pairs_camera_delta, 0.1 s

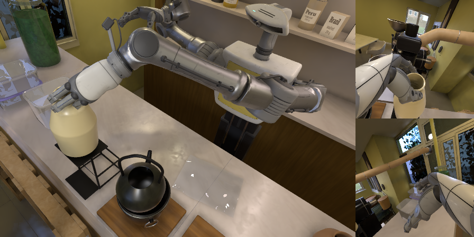R -182 -371 879, -53 83 -19, -84 -54 1, 104, tips 9 -10 133, 25 112 135, 7 113 135, -11 113 131. L -278 -57 523, -77 26 58, 33 -61 72, 48, tips 13 -17 134, 26 -80 135, 7 -82 135, -11 -47 60. Camera 734, 11 -73 -68

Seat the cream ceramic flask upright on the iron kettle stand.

R: position x=+0 y=+0 z=+0 rotation rx=+0.0 ry=-0.1 rz=+0.1 | L: position x=+0 y=+7 z=+7 rotation rx=+0.1 ry=-0.1 rz=+0.0 grip=-15 thumb thumb_x=+3 thumb_y=-44 thumb_z=-15 index index_x=-3 index_y=+22 index_z=-5 middle middle_x=-1 middle_y=+23 middle_z=-8 ring ring_x=+0 ring_y=+0 ring_z=+0
